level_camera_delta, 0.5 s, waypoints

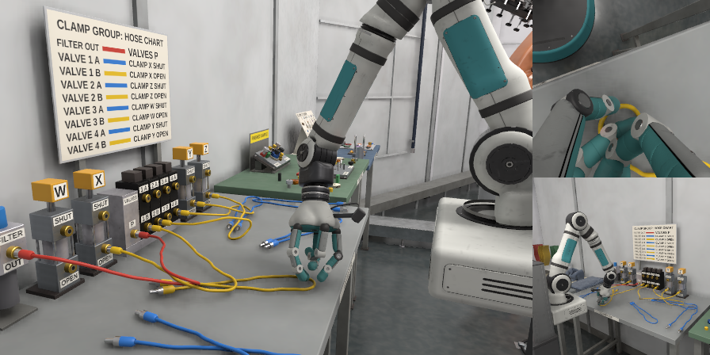R 98 367 753, -5 89 -44, -100 -6 1, 23, tips 0 -16 146, -20 7 93, 16 21 147, -9 13 146, 12 4 124. Base. Camera 393, 0 22 98, 100 -1 0

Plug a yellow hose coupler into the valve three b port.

R504508503500500500499t500500500i500500501m500500500r500500500l500500500 B500500500
